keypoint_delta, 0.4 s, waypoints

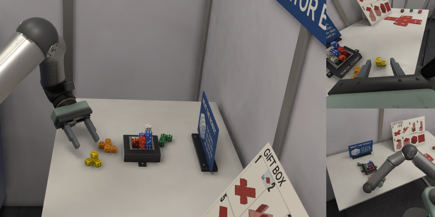R -160 779 1188, 55 50 -67, -77 0 -64, 56. Base. Camera 843, 4 48 88, 100 -9 0

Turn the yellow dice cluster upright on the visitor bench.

R520547478499499498498499499 B500500500
